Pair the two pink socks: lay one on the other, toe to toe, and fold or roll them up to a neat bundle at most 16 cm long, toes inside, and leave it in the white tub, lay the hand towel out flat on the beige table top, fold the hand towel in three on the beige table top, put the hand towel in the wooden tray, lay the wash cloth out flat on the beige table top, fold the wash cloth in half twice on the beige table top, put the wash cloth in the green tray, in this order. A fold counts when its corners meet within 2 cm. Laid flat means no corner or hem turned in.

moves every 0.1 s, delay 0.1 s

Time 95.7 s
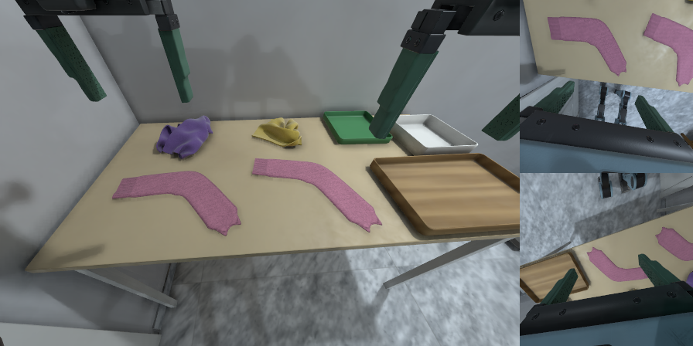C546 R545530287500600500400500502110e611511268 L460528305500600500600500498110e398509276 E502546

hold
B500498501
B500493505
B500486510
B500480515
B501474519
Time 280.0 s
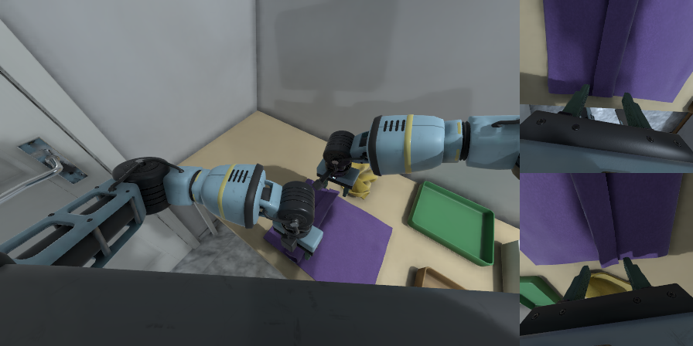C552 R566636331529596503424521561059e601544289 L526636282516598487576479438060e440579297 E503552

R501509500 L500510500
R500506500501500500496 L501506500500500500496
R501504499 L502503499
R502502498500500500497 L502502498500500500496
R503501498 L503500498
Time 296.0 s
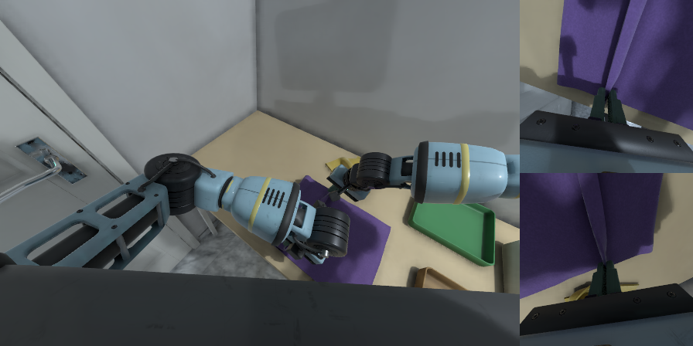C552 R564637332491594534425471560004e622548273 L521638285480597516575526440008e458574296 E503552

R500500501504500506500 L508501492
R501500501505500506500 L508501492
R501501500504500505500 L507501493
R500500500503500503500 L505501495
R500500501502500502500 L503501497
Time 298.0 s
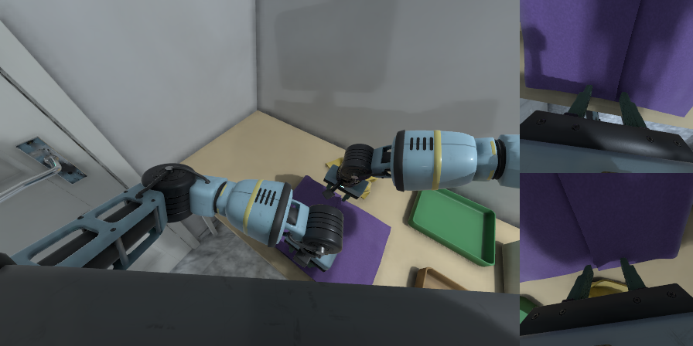C552 R569639329517598513422505562050e612545282 L530639277504600497578495438050e452581294 E503552

R508500493492500490500 L508499493492500490500
R509498493493500491500 L509498492493500491500
R510498491 L511499491
R511500490e510503493 L511500491
R512501490499501500500 L512500491500500500500
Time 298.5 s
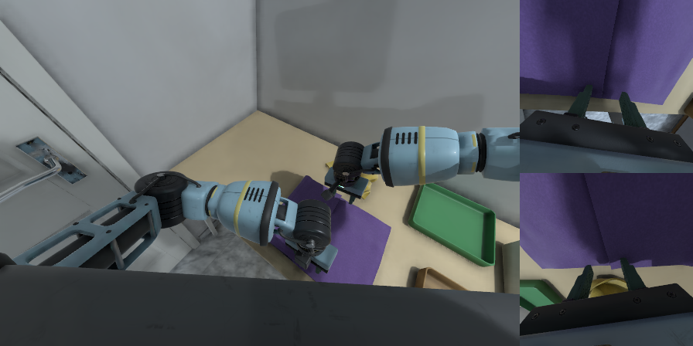C552 R573639325529596504424520561050e609544284 L535639273516598487576479439050e449585293 E503552

R511501491e513505491 L511500491
R511500492500500500500 L510500491
R511501492 L511499491
R511499493 L512499492
R511498491 L511499492
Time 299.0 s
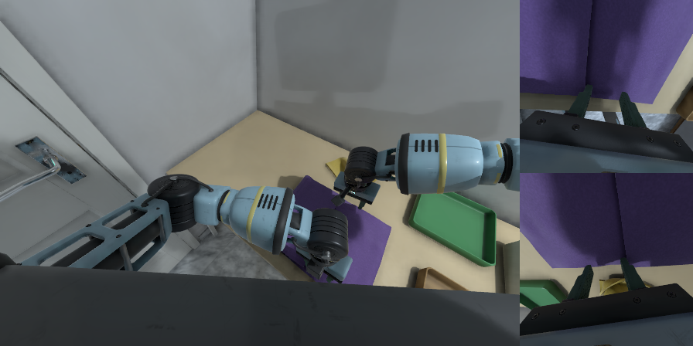C552 R580639320529596504424521561050e616545278 L541638267516598487576479439050e457585291 E503552

R509494493501500501500 L509494493501500501500
R507489494503500503500 L507489494502500503500
R506483495504500504500 L506483495503500504500
R504479496504500505500 L505478496504500505500e517487498
R503478497504500505500 L503476496505500505500
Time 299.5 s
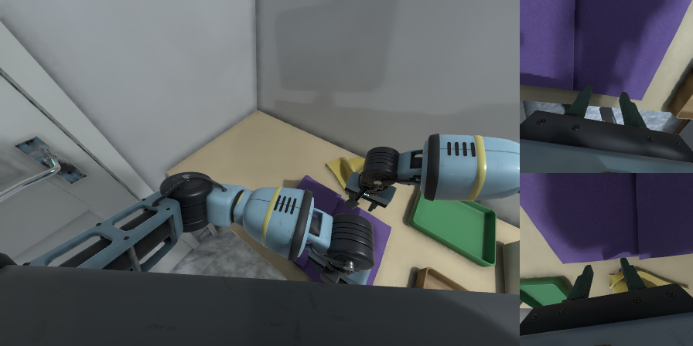C552 R584633317524597508423514562050e623542272 L545633264511599490577485438050e463582291 E503552

R502480499504500505500 L501479497504500505500
R500489499 L499487498
R500496500 L499496499501501501500
hold
hold
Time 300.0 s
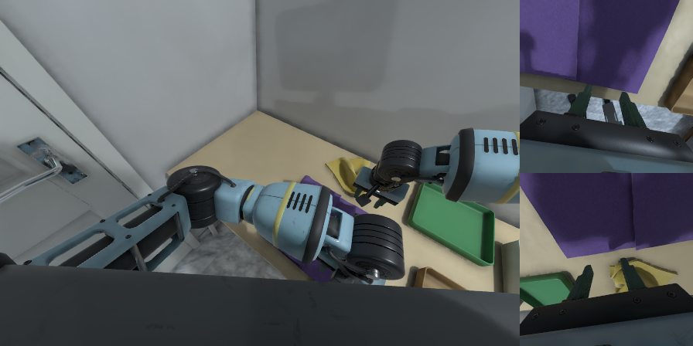C552 R584626316519597512422507563050e628540266 L545626264506600495577493437050e469577291 E503552

L501500500 B500500499
B498500490
B495501474
B493501457
B491501445
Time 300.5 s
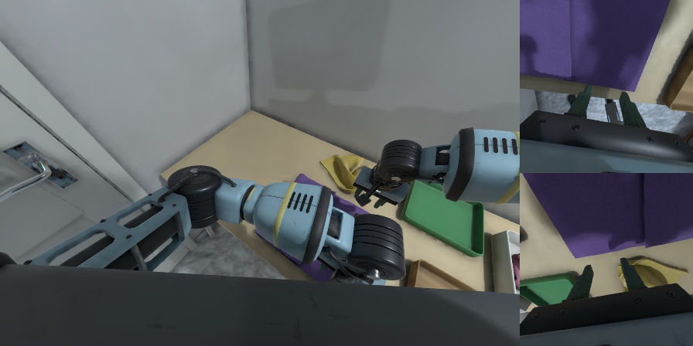C552 R584626316519597512422507563050e627540268 L545626263506600495577493437050e468577290 E503552

B490502439
B489502438
B491502444
B493501456
B495500472
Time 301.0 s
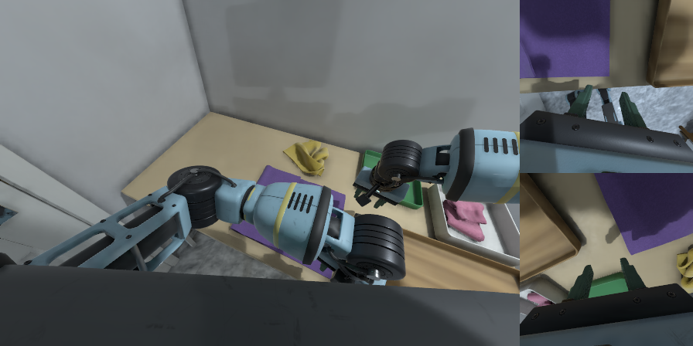C552 R584626317519597512422507563050e628540266 L545626264506600496577493437050e469577291 E503552

B498500489
hold
R499500501
hold
hold
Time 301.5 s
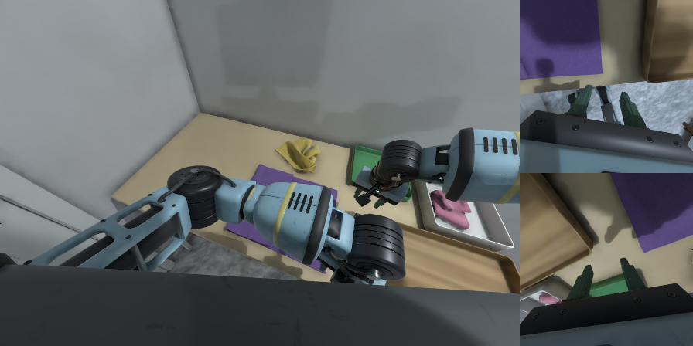C552 R584626316519597512422507563050e628540265 L545626264506600495577493437050e469577290 E503552

R500500500500500500482 L500500500500500500482
R498501502500499500500 L500500502500499500500
R495501505501497500500 L500501503500497501500
R492502511501495501500 L500502505501495501500
R488504516502494501500 L500504507501493501500
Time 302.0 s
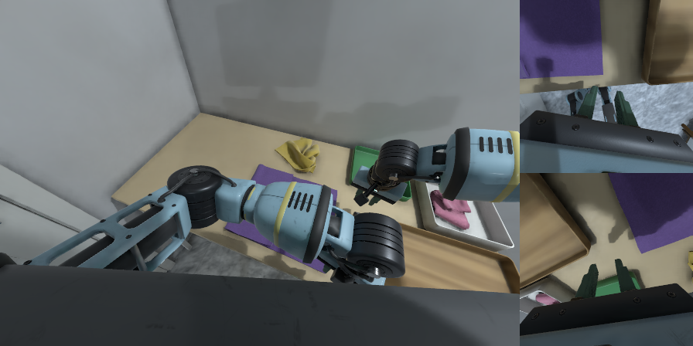C552 R582627319518597514420506559032e627540268 L545626265505600496580494440032e469577291 E503552

R485505519502492501500 L499505510501492502500
R483506521502490501500 L499506512501491502500
R482506522503490501500 L499506512501490502500
R481506522503490501500 L499507512501490502500
R483505519503491501500 L499506511501491502500
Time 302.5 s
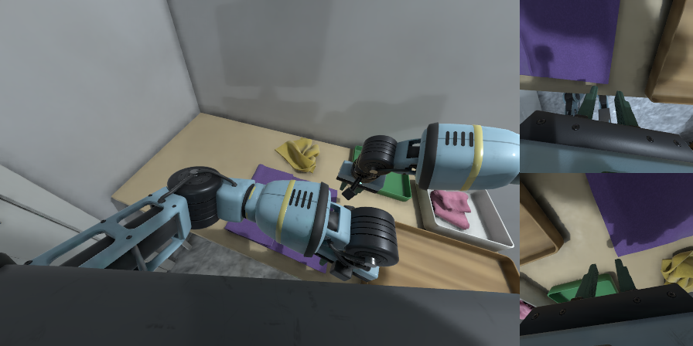C552 R574630329514597520412503547032e621542274 L545629270502600498589497454032e469577291 E503552

R487503515502493501500 L499504509501492501500
R491501510502495501500 L500502506501494501500
R494501506501496501500 L501501504
R497501503 L501500502500499500500
L500500500500499500500
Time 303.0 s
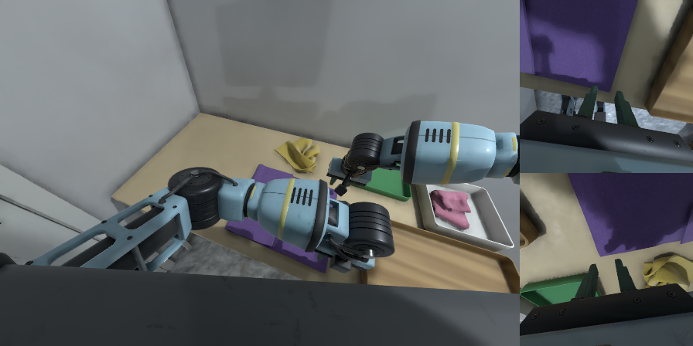C552 R568631335510597524407500536032e616544278 L545631274500600500593500463032e469578290 E503552

hold
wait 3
L500500501
hold
hold
hold
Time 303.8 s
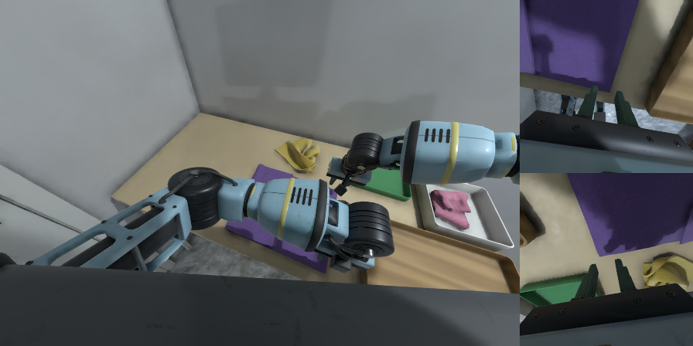C552 R568631335509597524407500536032e616544278 L545631274500600500593500464032e469578290 E503552

R500502500 L499502501
R499505500 L498504501
R499508501 L498508501
R498510501 L498511500
R498512501e494503505 L498514500
R498514501 L498515500
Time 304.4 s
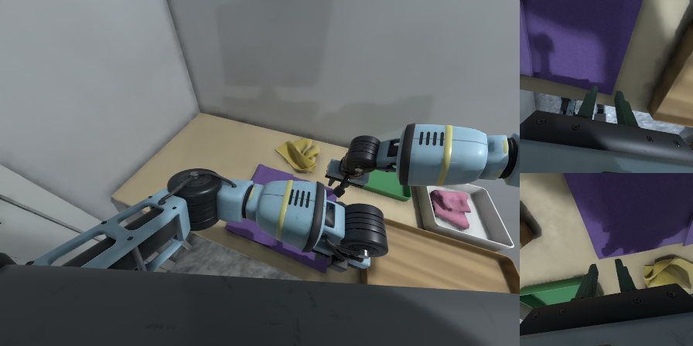C552 R568634336509597524407500537032e615545279 L544634275500600500593500464032e468579290 E503552

R499513502 L499514500
R500513501 L500513500
R499511500 L500512500
R499510499 L500510499
R500507500 L500507500
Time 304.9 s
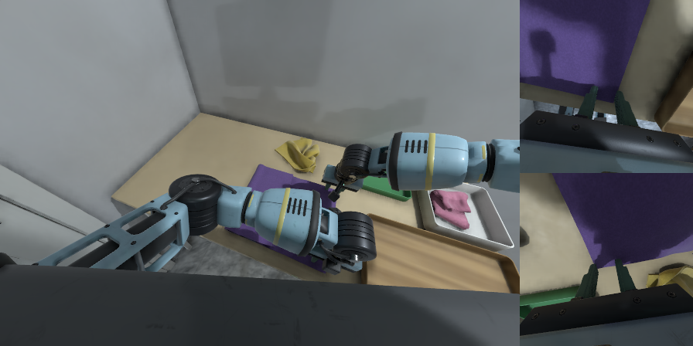C552 R567642336509597524407500536032e613549281 L543642275500600500593500464032e468583289 E503552

R500504500 L501504500
hold
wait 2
R500502500 L499502501
R500502500500500500497 L499502501500500500497
L498502501
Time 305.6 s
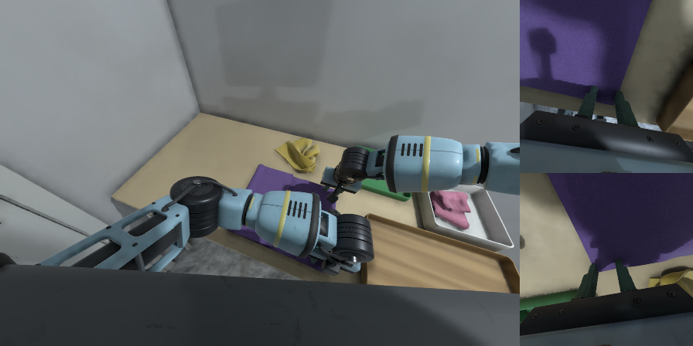C552 R567643336509597524407500537032e613550282 L544644275500600500593500464032e468583289 E503552

R499502501500500500495 L497502501500500500494
L497502502
R499502500500500500497 L498502502500500500497
R498502500 L497502501
R498502501500500500497 L497502501500500500497
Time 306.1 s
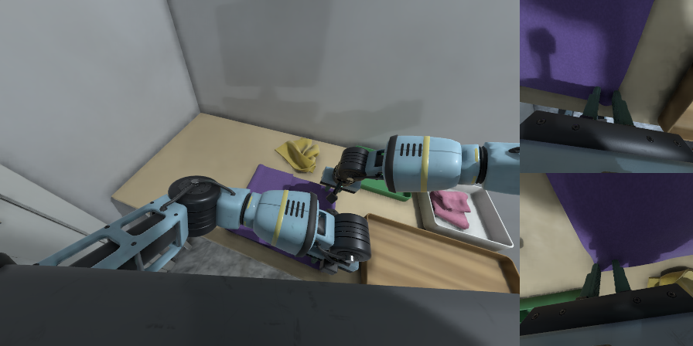C552 R566643337509596524407500537022e612550282 L543644275500600500593499464022e467583289 E503552

R498502501 L497502501
R498502501499500500496 L497502501500500501496
R498502501 L497502501
R498502501500500500496 L497503501500500501496
R498502501 L497503501
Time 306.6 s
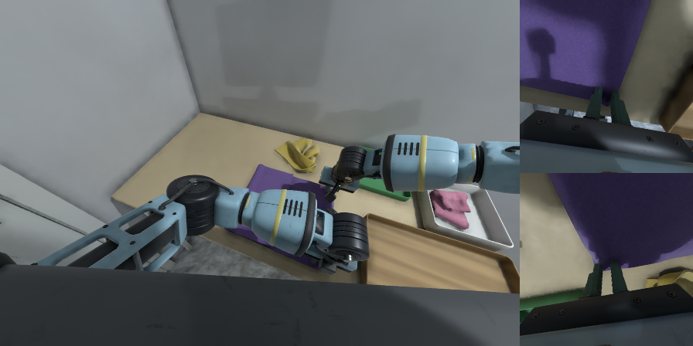C552 R565643337509597524407500537014e611550282 L542643275501600500593499464014e466583290 E503552

R498502502500500500496 L496503502500500500496
R498502502 L496504503
R498502502500500500495 L496505502500500501497
hold
R499502501 L497504500
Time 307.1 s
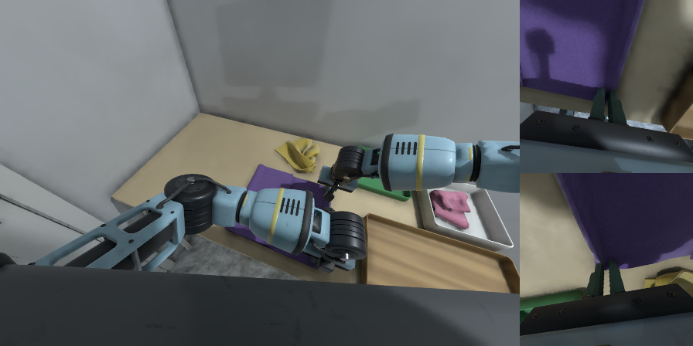C552 R564643337510597524407500537011e611550283 L541643276501600500593499464007e465583290 E503552

L497504500500500501497
hold
hold
hold
hold
L498505499499500501509
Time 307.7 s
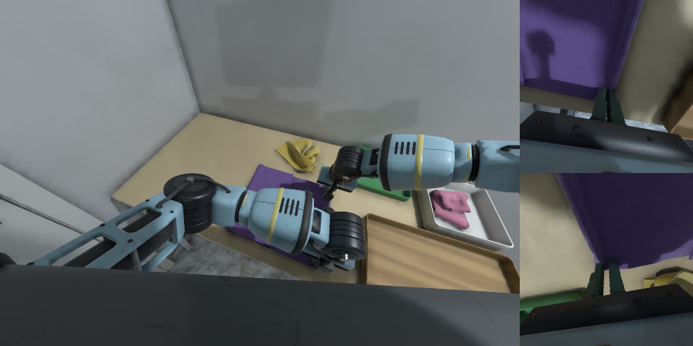C552 R564643337510597524407500537011e610550283 L541643276501600501593499464004e465583290 E503552

hold
hold
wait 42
R500502500500499500495 L498505500499500501490
hold
R501502501500500500495
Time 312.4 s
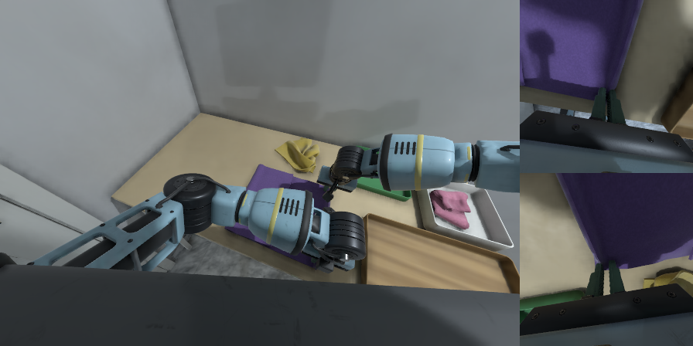C552 R564643337509597524407500536008e610550283 L541643276501600500593499464004e464583290 E503552

hold
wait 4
R501501501 L498504499
R500500501500500499500 L498503499
R500497501 L497501500499500500500
R499495501500500498500 L496498501e494503500
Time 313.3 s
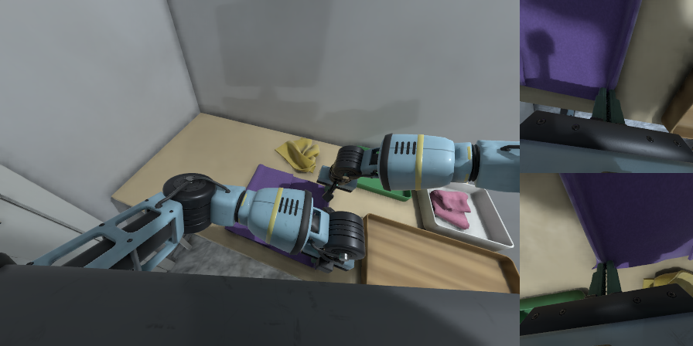C552 R564643337510597524407501537004e610550283 L540642276501600500593499463004e464583290 E503552

R497493502499500498500 L495495502499499499500
R496491503499500498500 L496492502499499498500
R494489504499500498500 L495490503499500498500
R492489504499499497500 L492490503498500498500
R489488505500499496490 L489489504498500497500
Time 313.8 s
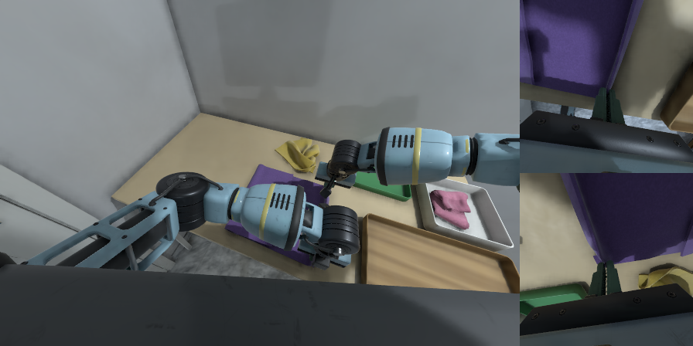C552 R561638339514597522407504537004e607547285 L538639277504600499593496464004e458582292 E503552

R486488505500500496500 L487488505499500497500
R485489506500500497500 L485488505499500497500
R485490507500500497500 L484490506498500497500
R485491507500500496500 L483492507498500497500
R483492507500500496500 L483493507499500497500
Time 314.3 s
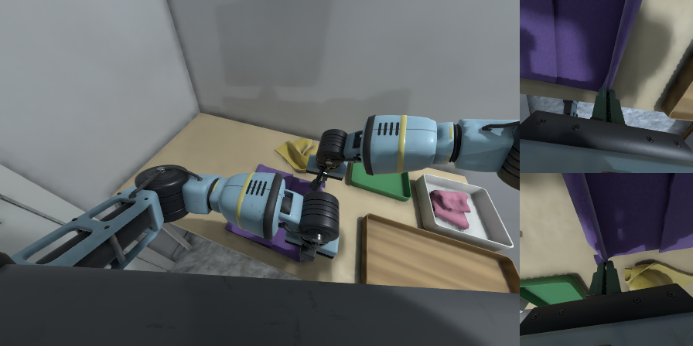C552 R555632341519596522407510536004e600545289 L531633280510599496593490464004e449581295 E503552

R482493508500500496500 L483493507499500497500
R482493507501500496500 L483494507498500498500
R482494507501499497500 L482495508498500498500
R482496508500499497500 L482495507499500497500
R481498509500500497500 L482497507499500497500
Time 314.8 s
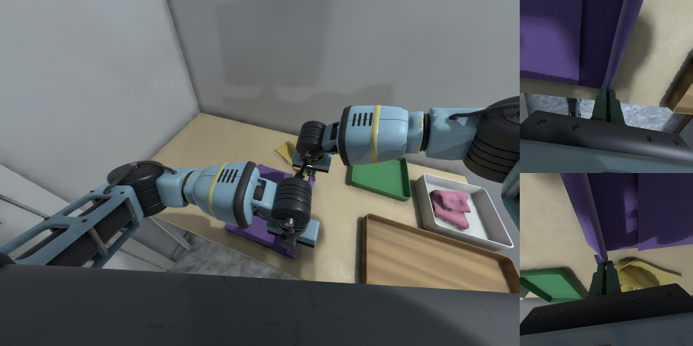C552 R544628346526594523408517536003e587544295 L520629284515599494592484465004e434580297 E503552

R480499510501500497500 L482499508499500498500
R482500509501500497500 L482500508499500498500
R483501508501499497500 L482501508499500497500
R482502508501499497500 L481503509
R481503508501500497500 L480503509498500498500
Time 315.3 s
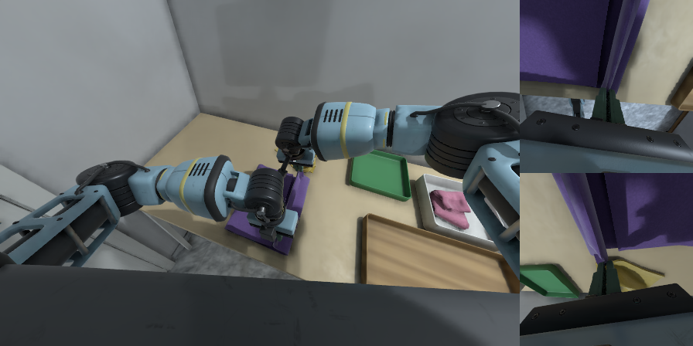C552 R535628350531592524409521536003e576546297 L511629288520598493591479465004e423579296 E503552

R480504508501500498500 L480503508
R480504508501499498500 L480504508499500498500
R481504507501499498500 L481505508
R482506507501500498500 L481505507
R484506507501500499500 L483505507500500499500
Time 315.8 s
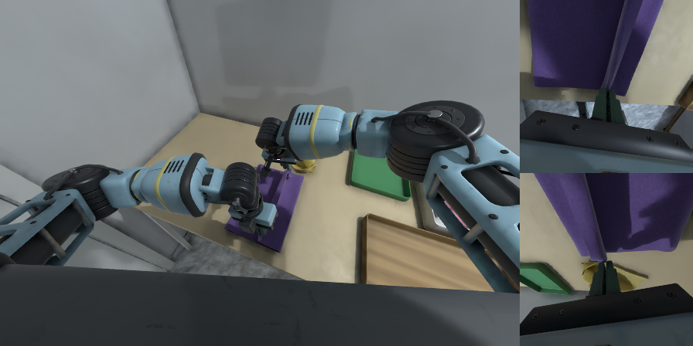C552 R524630354534590525410525535002e562550298 L500631293523597491591476465004e411579293 E503552

R486506507501499499500 L485505507
R488505507502499499500 L487505506499500499500
R489505505 L488504505
R491504504 L491504504
R493503503 L494503503
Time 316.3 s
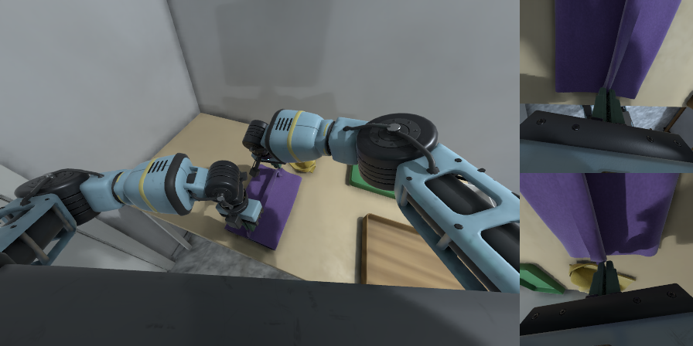C552 R516633358536589527410526535002e551555297 L492633296524597490590474465004e402579289 E503552

R495502501 L496502502
R497501500 L498501501
R498500500500500499500
R500500500
hold
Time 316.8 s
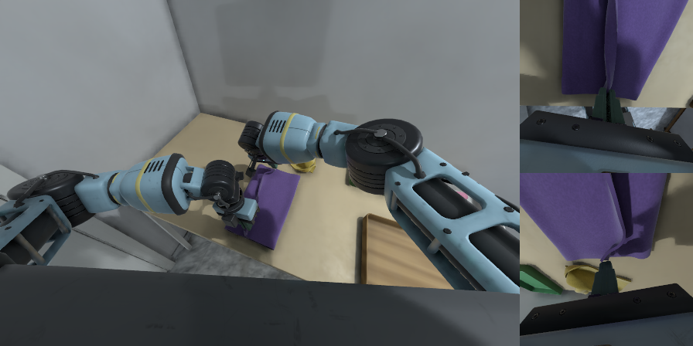C552 R514634358537589528410526535000e548556296 L490634297524597490590474465004e401579289 E503552

hold
R500500500
R500500500500500500514
R500499500500500501507
R500498500500500501513
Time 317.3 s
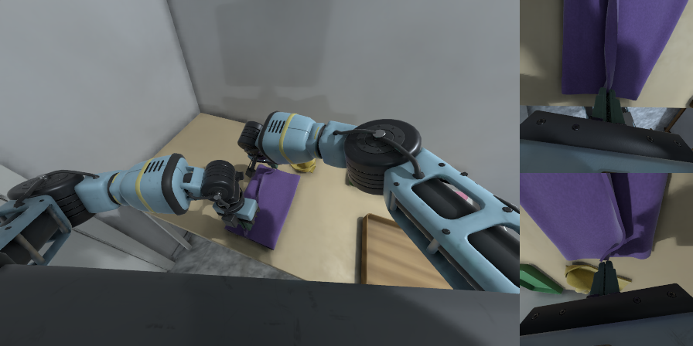C552 R514634358536589528410526535014e549556297 L490634297524597490590474465004e401579289 E503552

R500497500500500502500
R500497499500500503514
R502497500501500504500
R502498500501501506516
R502500500502501508500
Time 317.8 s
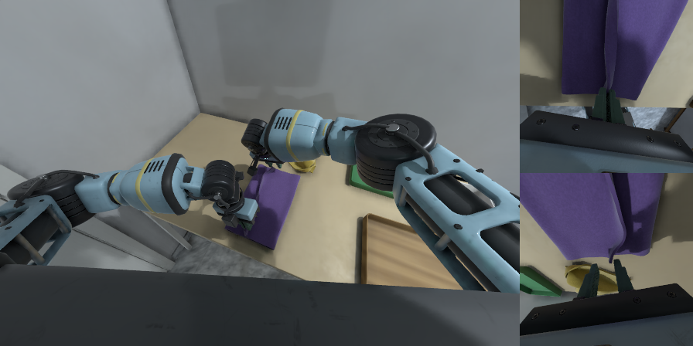C552 R515632358532590528409521536034e552554297 L490634297524597490590474465004e401579289 E503552

R502502500502500508514
R501503500502500508500e518496501
R500504500502500508500
R500505500501500506500
R500507500500500505500
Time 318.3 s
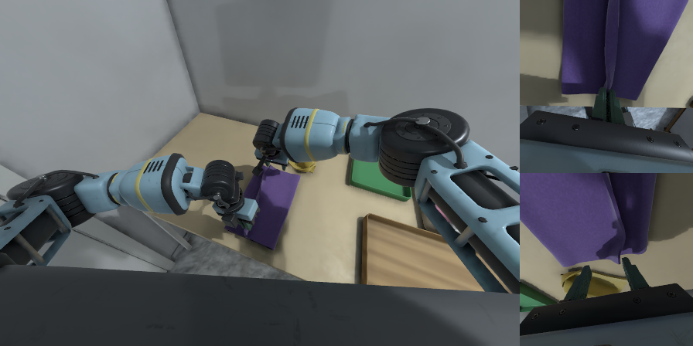C552 R515633358517593531407505537056e563552298 L490634297524597490590474465004e401579289 E503552

R500509500500500504500
R501509501501500503500
R500509501
R500508500
R499505500
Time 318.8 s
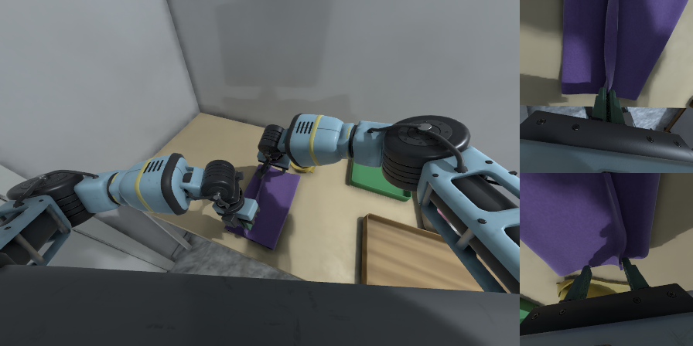C552 R515638358513594532407500537056e564555298 L490634297524597490590474465004e401579289 E503552

hold
R500501501
hold
hold
hold
R500500499
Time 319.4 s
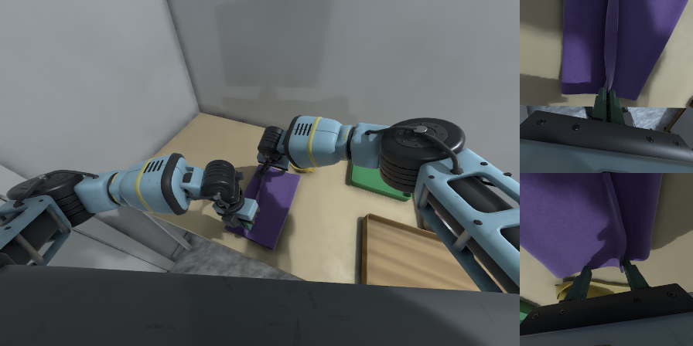C552 R515639358513594532407500537056e564556298 L490634297524597490590474465004e401579289 E503552

R500501499500500501493
R500501500
R498500500500500500492
R497500500
R497500501500500500493
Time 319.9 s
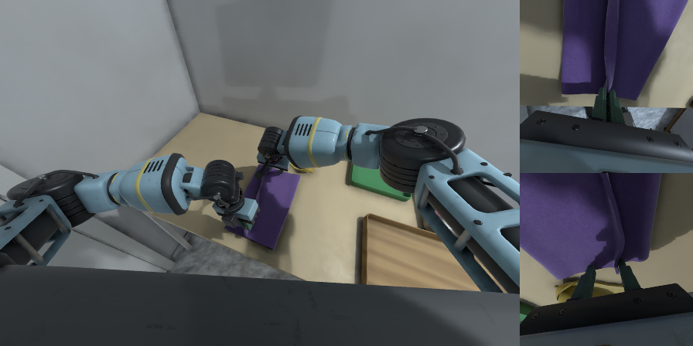C552 R514639358513594532407500537040e563556298 L490634297524597490590474465004e401579289 E503552

R498500501
R498500501500500500493
R498500501
R497500501500500500493
R497500501
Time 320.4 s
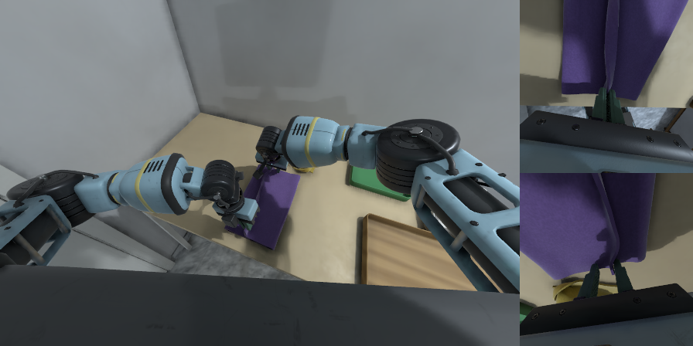C552 R513639359513594532407500537020e562556298 L490634297524597490590474465004e401579289 E503552

R498500501500500500493
R498500501
R498501501500500500495
R497501501
R498501501500500500503
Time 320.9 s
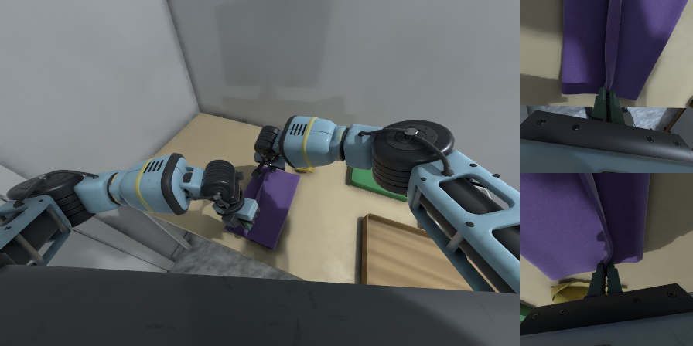C552 R512639359513594532407500537006e561557297 L490634297524597490590474465004e401579289 E503552

R499500501
hold
R500500500
R500500500500500500495
hold
hold
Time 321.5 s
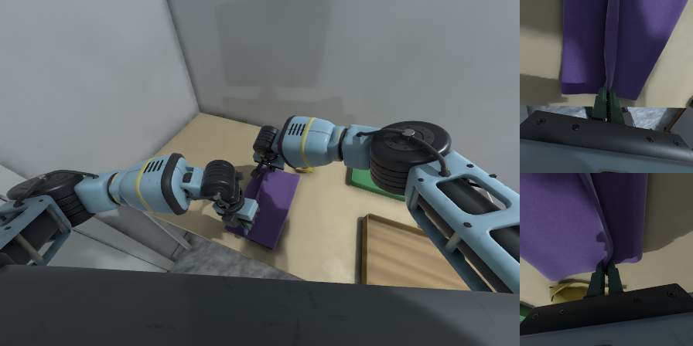C552 R512639360513594532407500537003e560557297 L490634297524597490590474465004e401579289 E503552

R499500500
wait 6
R500501500
hold
hold
hold
R499500501 L499501500
R497499501500500499500 L498501500
R495497501500500498500 L496502501
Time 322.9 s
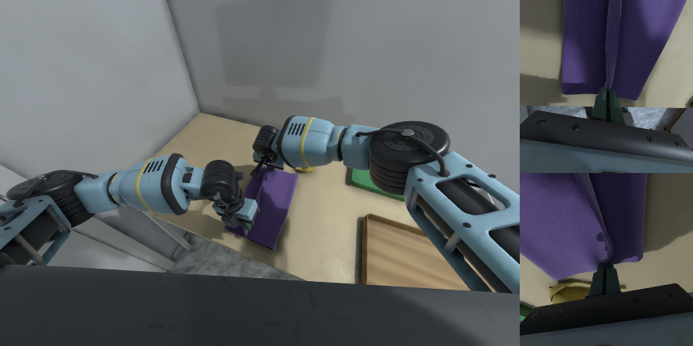C552 R511639360513594532407500537003e559557297 L490634297524597490590474465004e401579289 E503552

R494496501500500497500 L495502501
R495497502500500497500 L495502502
R494498502500500497500 L495502502
R493499502500500497500 L494503502
R492499503500500497500 L494503502
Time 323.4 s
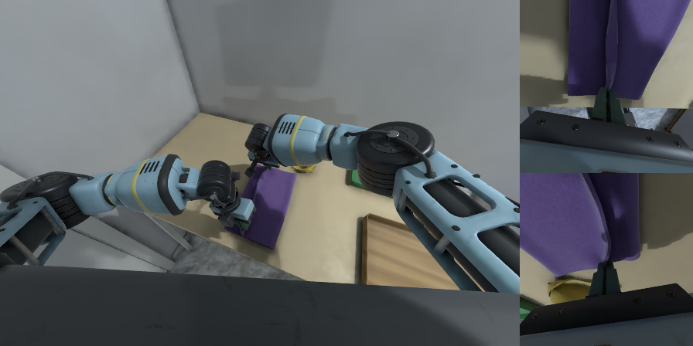C552 R508638360518593532407505537003e554557297 L487635298524597490590474465004e399579287 E503552

R492499503500500497500 L495503502
R491499503 L495502502
R493500503500500499500 L496501502
R496500503500500499500 L498501501
hold
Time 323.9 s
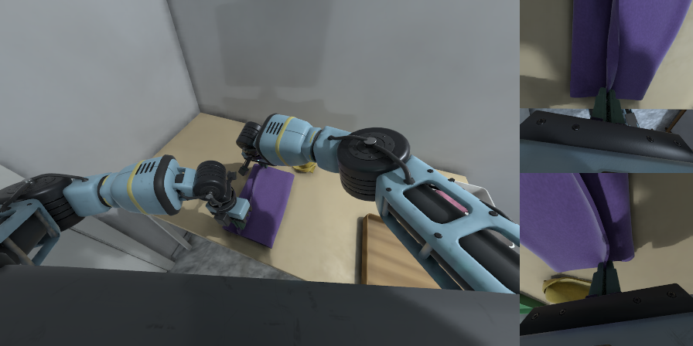C552 R504637362521592532407509536003e545559295 L485636299524597490590474465004e397579286 E503552

hold
R500500500
hold
R500500500
R501499500 L501499500
R502497499 L503498500
R504494498 L505496499
R505490497499500499500 L506493498
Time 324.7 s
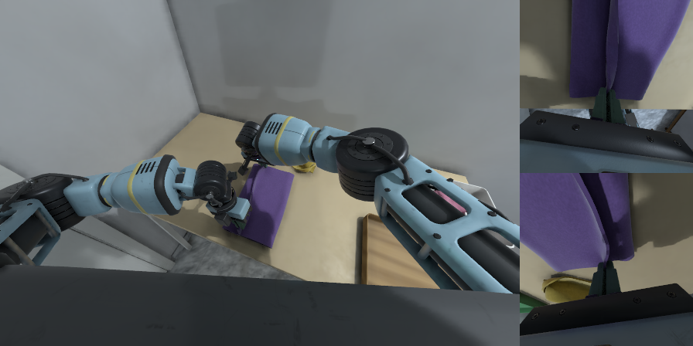C552 R504637362521592532407509536003e546559295 L485636299524597490590474465004e397579286 E503552

R506487496 L507490498
R507485496 L508488498500500501500
R508485496499500500500 L509487498
R509484496498500499500 L509487497500500501500
R509484496 L509487497
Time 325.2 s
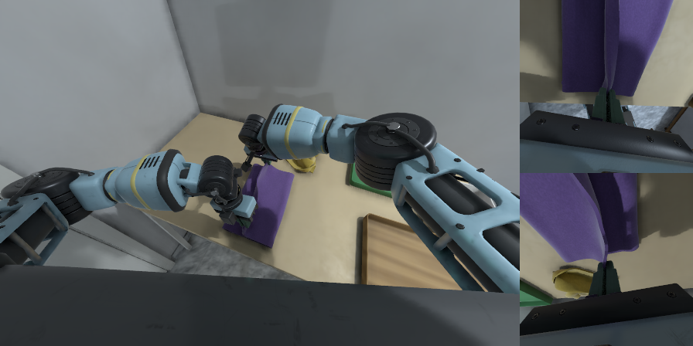C552 R508629360522593531407510536003e553552297 L490630298523597491591475465004e402577290 E503552

R508483496 L509487497501500501500
R508484496499501499500 L509488497
R509485496 L510488496
R508485496499500499500 L510489496500500501500
R508484497500500498500 L510489496
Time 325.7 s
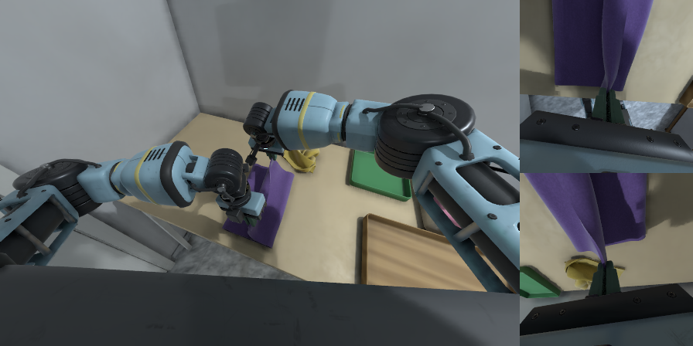C552 R513620358523593529408512537003e560545298 L495623296521597492591477465004e407574293 E503552

R506487497 L508490497500500501500
R505490498499500499500 L505492497
R503493499499500499500 L504495498
R502495500 L503497499
hold
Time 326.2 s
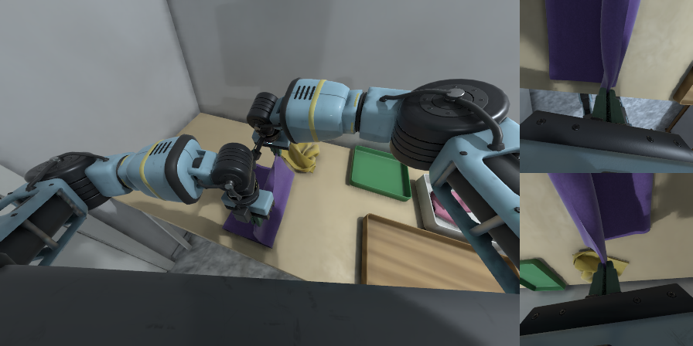C552 R515614357525592529408514536003e562542298 L498619294520598492591478465004e411573295 E503552

hold
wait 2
R500498500 L500498500501500501500
R500496499 L499496500
R500493499 L499494500
R500493500 L499494500
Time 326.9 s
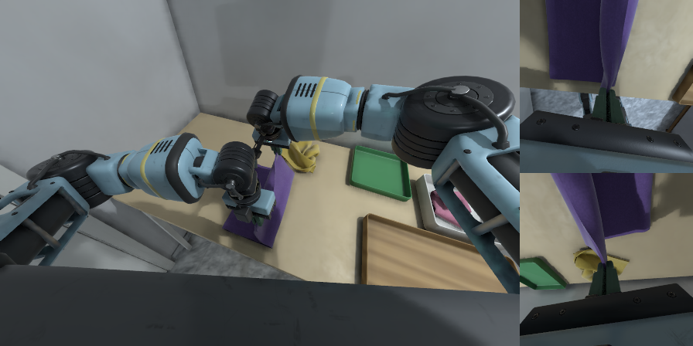C552 R515613357525592529408514536003e562541298 L499618294519598493591479465004e411572296 E503552

R500494500 L499495500
R500496500 L500496500
R499498501 L500498501
R498500501 L499500501
R496503501 L497503501
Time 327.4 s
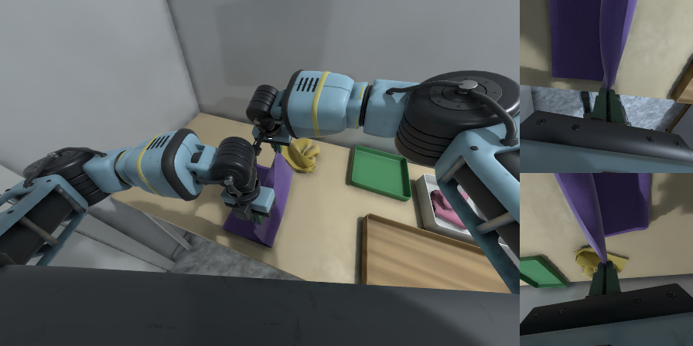C552 R515610357525592529408514536003e562539298 L498615294519598493591479465004e411571296 E503552

R495505502 L496504501499500499500
R493508503 L494506502
R491510503 L493507503
R491511504501500499500 L492508503
R491511504 L492508504500500499500
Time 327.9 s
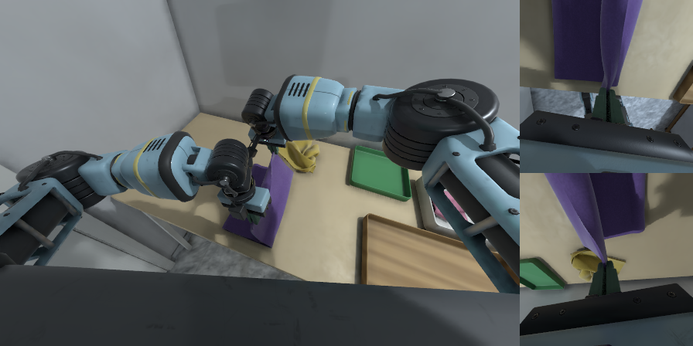C552 R511614358525592529408514537003e556543298 L495618295520598492591478465004e407572294 E503552

R490513504501499500500 L491510504
R490513505501499500500 L491511505500500499500
R491513505502500500500 L492511504500500499500
R491514505 L492510504499500498500
R490514504502500500500 L492511503
